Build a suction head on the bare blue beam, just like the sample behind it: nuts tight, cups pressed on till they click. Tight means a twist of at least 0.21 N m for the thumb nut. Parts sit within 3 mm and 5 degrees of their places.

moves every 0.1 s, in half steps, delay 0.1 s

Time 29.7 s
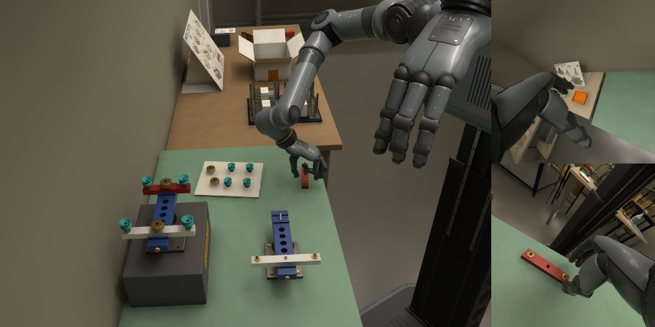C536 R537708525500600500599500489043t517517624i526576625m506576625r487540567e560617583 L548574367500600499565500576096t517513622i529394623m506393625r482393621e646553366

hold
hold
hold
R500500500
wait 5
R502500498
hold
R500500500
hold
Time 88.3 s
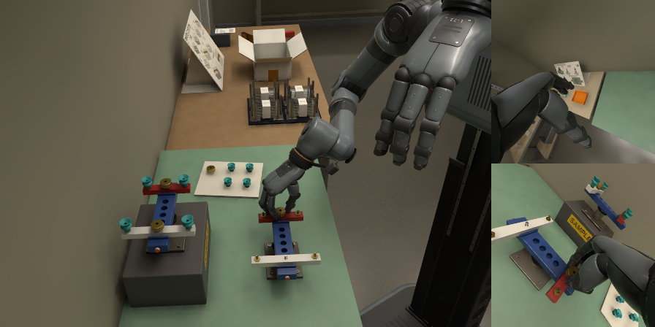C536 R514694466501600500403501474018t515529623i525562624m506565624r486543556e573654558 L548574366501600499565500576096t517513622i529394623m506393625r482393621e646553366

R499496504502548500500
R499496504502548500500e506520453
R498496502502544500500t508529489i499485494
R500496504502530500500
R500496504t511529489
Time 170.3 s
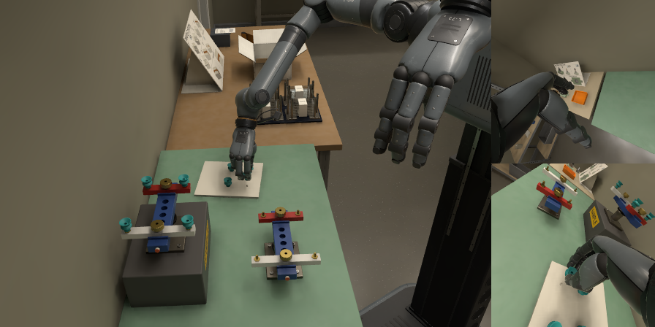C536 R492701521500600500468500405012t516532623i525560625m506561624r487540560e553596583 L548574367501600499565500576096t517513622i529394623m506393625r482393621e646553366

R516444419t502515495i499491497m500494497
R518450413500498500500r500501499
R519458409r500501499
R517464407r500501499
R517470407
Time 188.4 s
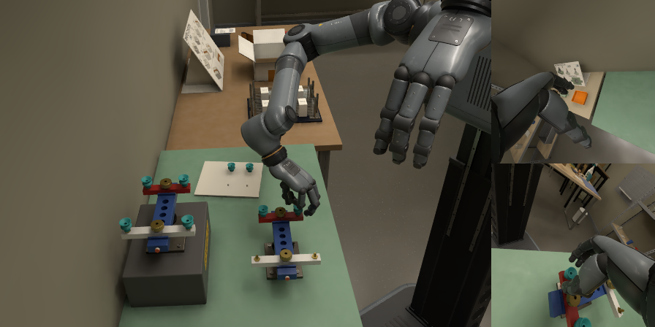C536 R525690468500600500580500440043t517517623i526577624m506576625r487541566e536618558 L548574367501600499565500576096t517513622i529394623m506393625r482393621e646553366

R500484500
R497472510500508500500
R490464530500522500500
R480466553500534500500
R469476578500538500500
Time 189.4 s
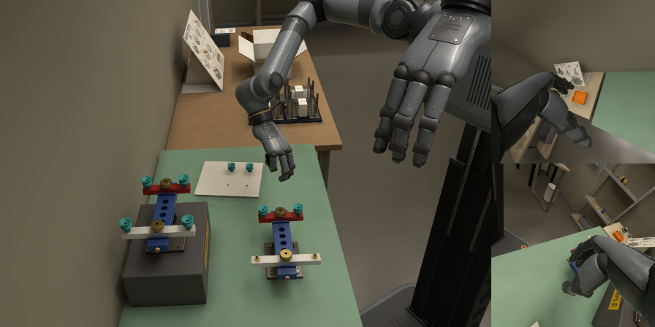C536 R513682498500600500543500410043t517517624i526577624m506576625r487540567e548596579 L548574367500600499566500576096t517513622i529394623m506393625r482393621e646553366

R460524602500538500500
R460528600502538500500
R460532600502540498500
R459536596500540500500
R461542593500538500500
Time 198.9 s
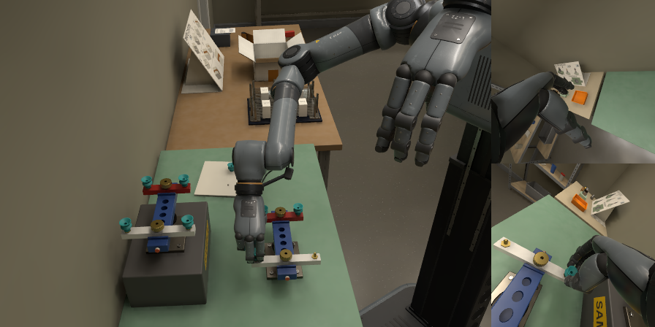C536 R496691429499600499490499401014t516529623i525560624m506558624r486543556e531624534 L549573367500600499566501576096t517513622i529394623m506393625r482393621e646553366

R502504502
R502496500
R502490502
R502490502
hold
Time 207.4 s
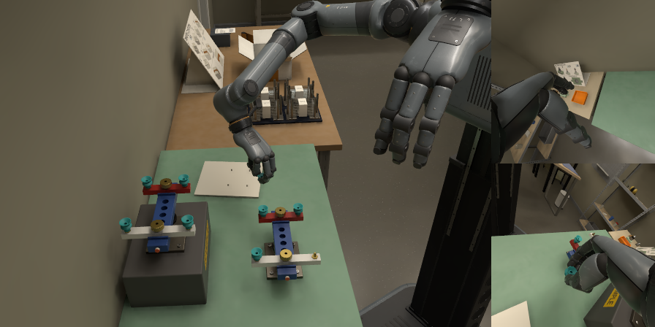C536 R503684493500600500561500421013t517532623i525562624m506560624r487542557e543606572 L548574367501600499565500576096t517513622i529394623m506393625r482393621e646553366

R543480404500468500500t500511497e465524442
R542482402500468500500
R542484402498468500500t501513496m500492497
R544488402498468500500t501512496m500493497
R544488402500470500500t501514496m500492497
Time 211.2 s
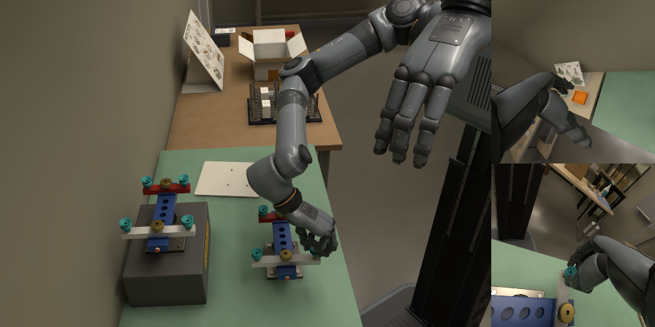C536 R530689430500600500594500465016t516529624i525562624m506560624r486543556e531625518 L548574367500600499565500576096t517513622i529394623m506393625r482393621e646553366

R500518500i499490497
R500520502t502525491i499489496m500487494
R500522502t503528490i499488496m500486494
R500524502t504530488i499486495m500485493
R500522502t505531488m500486494
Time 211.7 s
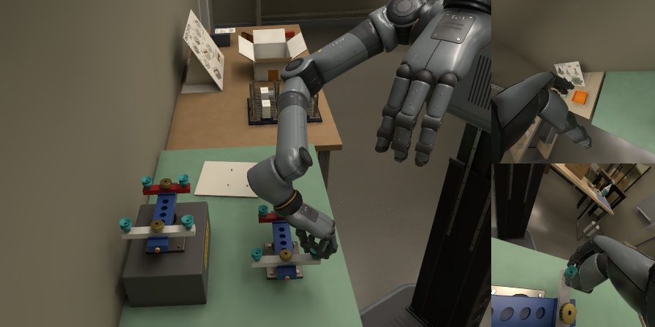C536 R530691430499600500594500465014t516530623i525561624m506560624r486543556e532626517 L548573367500600499565501576096t517513622i529394623m506393625r482393621e646553366

hold
R500512502
R500502502
R500494502
R500490502
R500490502t504528489i499488496m500487494
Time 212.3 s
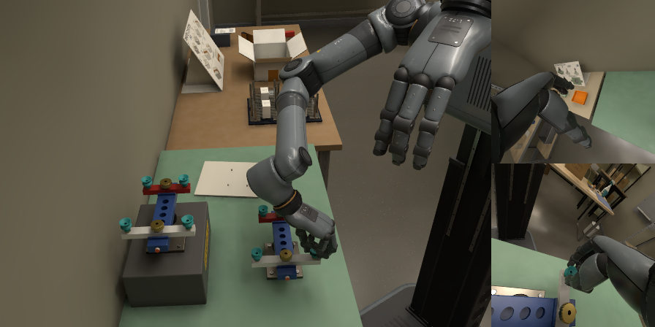C536 R530691430500600500594500465014t516530623i525562624m506560624r486543556e531626518 L548574366501600499565500576096t517513622i529394623m506393625r482393621e646554366

Rt504529488i499487495m500486493
R502490502t505530488i499486495m500485493
hold
Rt503523492i499489497m500488495
Rt501508498i500496499m500496498
Rt500499500i500501500m500501500
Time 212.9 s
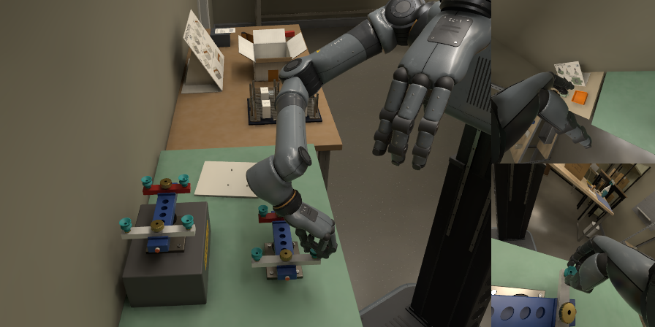C536 R530690430500600500594500465015t516530623i525562624m506560625r486543556e531626518 L548574366501600499565500576096t517513622i529394623m506393625r482393621e646553366

Rt500499500
Rt500499500i500502500m500501500
Rt500499499i500502499m500501499
Rt501496499i501506500m500506499r500499502
Rt501490499i501511500m500513498r500499505
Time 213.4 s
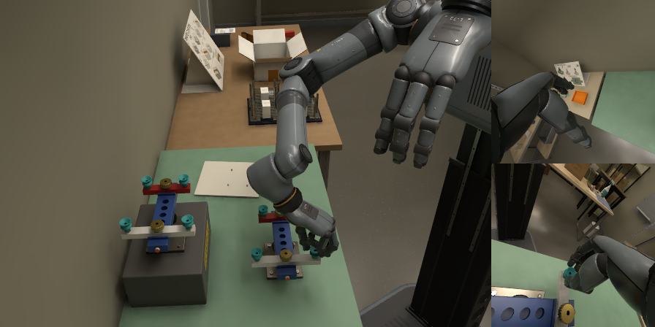C536 R530689430500600500594500465021t515527624i525565624m506563625r486543556e531625518 L548574367500600499565500576096t517513622i529394623m506393625r482393621e646553366

R500500500t501486500i501515500m500518499r500499505
Rm500513500r500499505
Rr500499505
Ri500502500r500499505
hold
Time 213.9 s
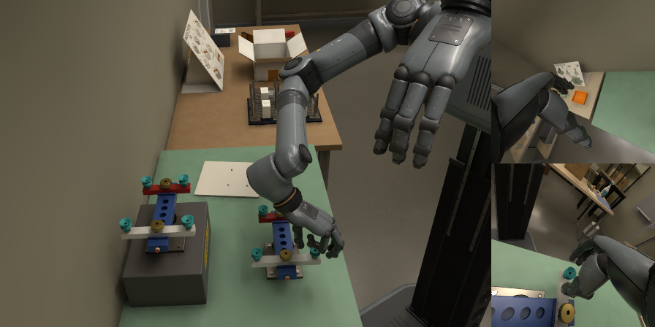C536 R530689430500600500594500465051t516513623i527581624m506581624r487541563e531625518 L548574367500600499565500576096t517513622i529394623m506393625r482393621e646553366

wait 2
Rt501501500
R500498500
R500490500
R500480500
R498464502
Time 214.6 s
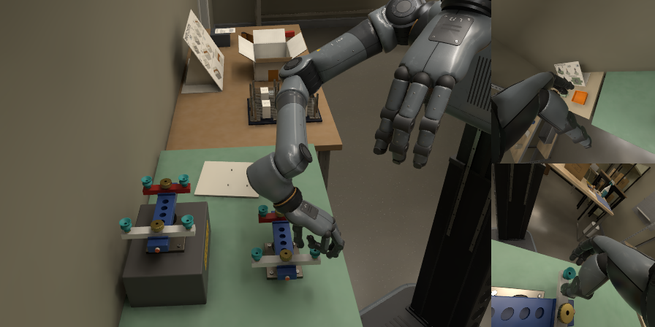C536 R530688430500600500594500465052t517513623i527581624m506581624r487541566e531625518 L548574367500600499565500576096t517513622i529394623m506393625r482393621e646553366

R495448505e487474508
R485430508e483464510
R473422511
R458426519
R447438525
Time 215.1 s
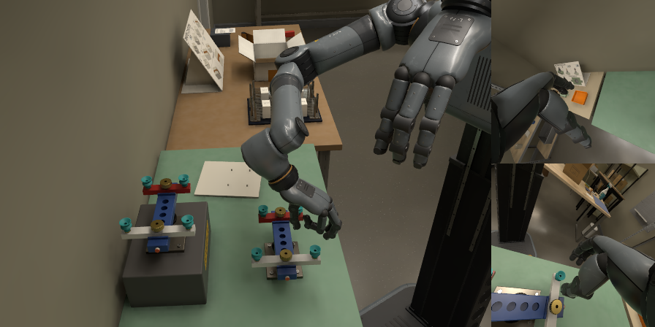C536 R527673432500600500594500465052t517513623i527581624m506581624r487541566e528618521 L548574367500600499565500576096t517513622i529394623m506393625r482393621e646553366

R443454525
R445470525
R460486517
R475494511
R489498505
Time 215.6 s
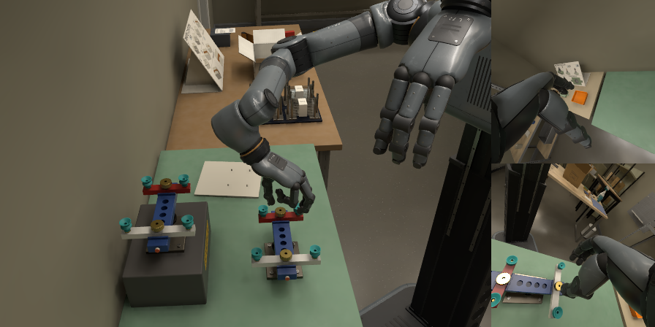C536 R514662438500600500594500465052t517513623i527581624m506581624r487541566e526613523 L548574367501600499565500576096t517513622i529394623m506393625r482393621e646553366

hold
hold
hold
hold
hold
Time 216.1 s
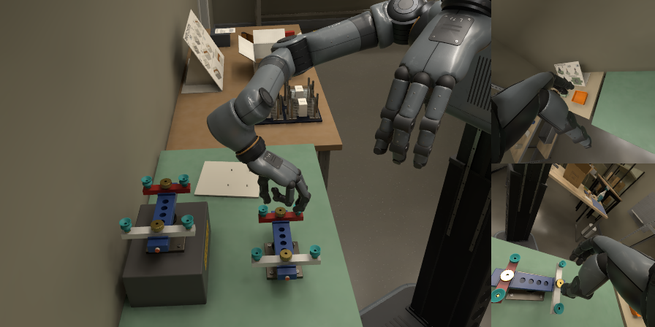C536 R512661439500600500594500465052t517513623i527581624m506581624r487541566e526612523 L548574367500600499565500576096t517513622i529394623m506393625r482393621e646553366

hold
hold
hold
hold
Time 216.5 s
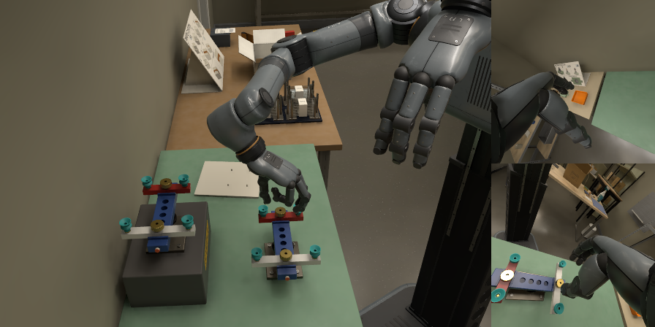C536 R512661439500600500594500465052t517513623i527581624m506581624r487541566e526612523 L548574367500600499565500576096t517513622i529394623m506393625r482393621e646553366

hold
hold
hold
R500500500
done
